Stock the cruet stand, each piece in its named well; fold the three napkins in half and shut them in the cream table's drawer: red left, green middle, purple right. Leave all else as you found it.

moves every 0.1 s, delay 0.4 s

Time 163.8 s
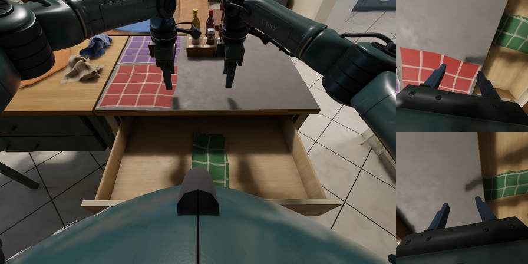C552 R525595375500600500500500400061e569549313 L478596374500600500500500400073e437535313 E500552

B500536500
B500536500
B500534499
B500531499
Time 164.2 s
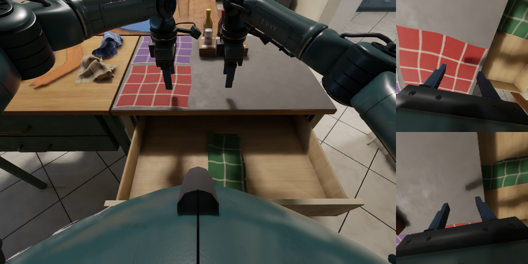C552 R525595375500600500500500400061e569549313 L478596374500600500500500400073e438535313 E500552

B500529500
B500525500
B500520500
B500516500
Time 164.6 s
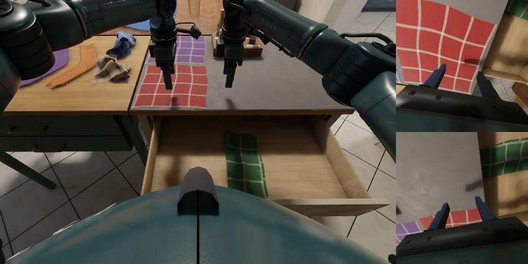C552 R525595375500600500500500400061e569549313 L478596374500600500500500400073e437535313 E500552

B500511500
hold
B502504500
B506510500
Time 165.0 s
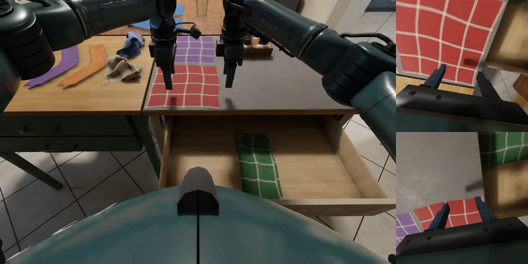C552 R525595375500600500500500400061e568549313 L478596374500600500500500400073e437535313 E500552

B511518500
B514523500
B513521500
B508513500
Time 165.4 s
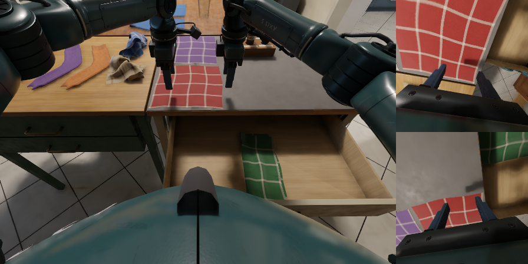C552 R525595375500600500500500400061e567549313 L478596374499600500500500400073e436535313 E500552

hold
hold
hold
hold
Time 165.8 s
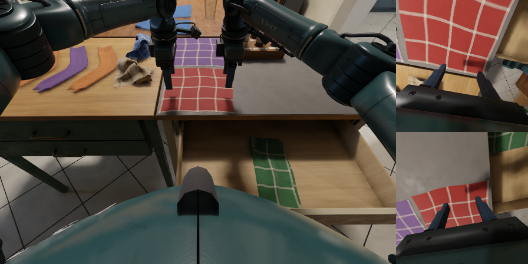C552 R525595375500600500500500400061e569548312 L479596374500600500500500400073e437535312 E500552

hold
hold
R500503503500500500497 L500503504500500500486
R500507507 L499507508
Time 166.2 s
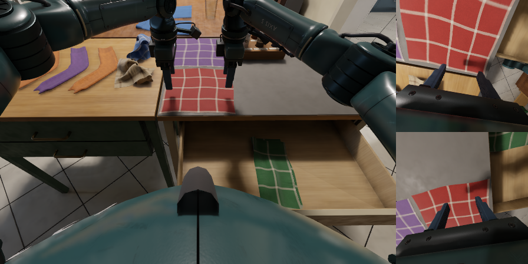C552 R525595375500600500500500400061e567548313 L478596374500600500500500400073e436535313 E500552

R499511511500501500500 L499511512
R499513514 L498513516500501500500
R499515515 L499515517
R499516514501501500500 L499516516
R499518510 L499518511
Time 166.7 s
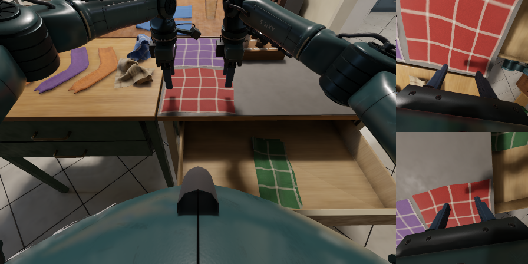C552 R525596376500600500500500400058e566549313 L478597376500600500500500400060e438536313 E500552

R500519506 L500519506
R500516503 L500516504
R500511502 L500511502e518509496
R499505501 L500505500e508504498
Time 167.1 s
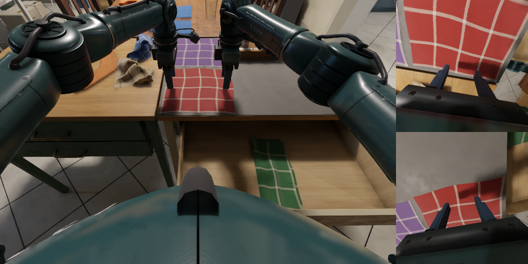C552 R525603382500600500498500400058e556549314 L477604383500600500499500400059e450542313 E500552

Le502501499
L500500500
hold
L500501500500500499500
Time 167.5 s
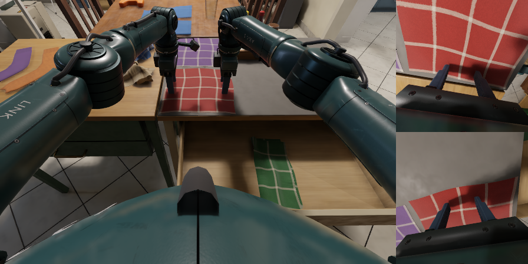C552 R525610384500600501498501400058e550550313 L477610385500600500499500400059e460548312 E500552

R500501500 L500502500
R500503500 L500503500
R500505500 L500504500
R500505500 L500505499
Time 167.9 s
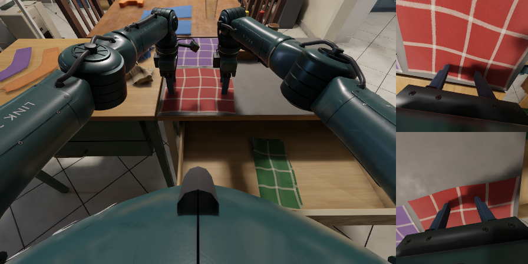C552 R524610384500600501498501400058e550551313 L477611385500600500499500400059e461548311 E500552

R500505500 L500506499
R500506500
hold
L500505500
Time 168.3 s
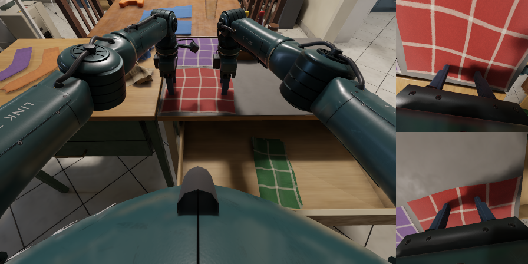C552 R524611384500600501498501400058e549551313 L477612385501600500499500400059e460549312 E500552

hold
L500506500
hold
hold
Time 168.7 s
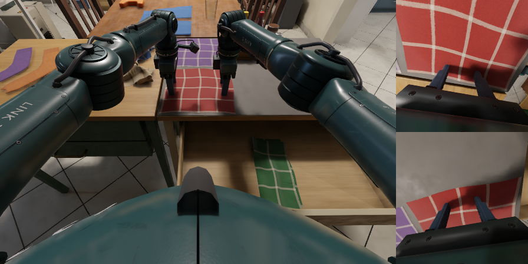C552 R524611384500600501498501400058e549551313 L477612385500600500499500400058e460549312 E500552

L500506499
R500505500499500500500 L500505498499500500500
hold
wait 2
R500505500 L500506499
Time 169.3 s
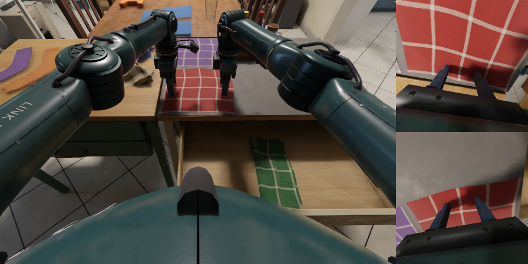C552 R524611384500600501498501400058e549551313 L477612385500600500499500400058e459549312 E500552

hold
hold
hold
hold
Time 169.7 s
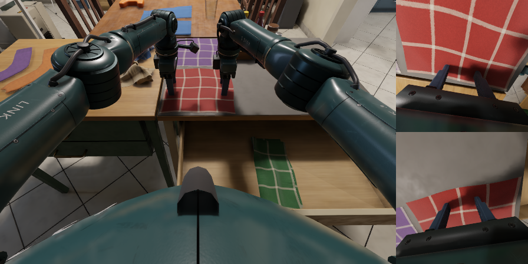C552 R524611384500600500498500400058e547551313 L477612385500600500499500400059e458548312 E500552

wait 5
R500506500500500500497 L500506499499500500497
R500505500
R500505500499500500497 L500506499499500500497
hold
R500506500500500500497 L500506499499500500497
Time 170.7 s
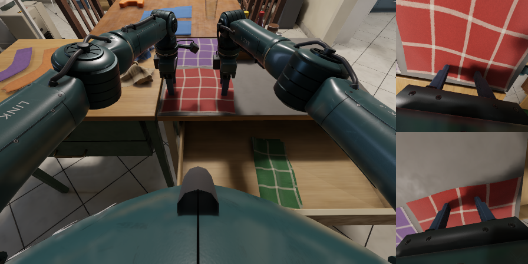C552 R524611384500600500498500400058e547551313 L477612385500600500499500400059e458548312 E500552

hold
R500505500499500500497 L500506499499500500497
hold
R500506500500500500497 L500506499499500500497
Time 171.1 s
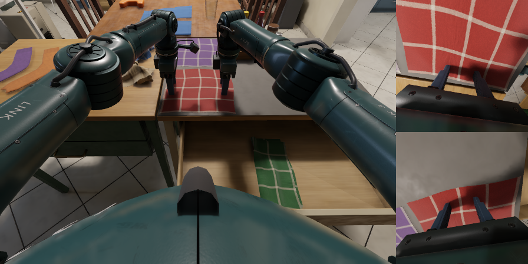C552 R524611384500600500498500400052e546550313 L477612385500600500499500400053e459548312 E500552

hold
R500505500499500500497 L500506499499500500497
hold
R500506500500500500497 L500506499499500500497
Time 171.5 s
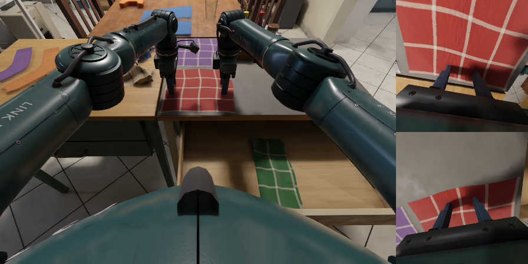C552 R524611384500600500498500400047e545550313 L477612385500600500499500400048e460549312 E500552

hold
R500505500499500500497 L500506499499501500497
hold
R500506500500500500497 L500507499499500500497
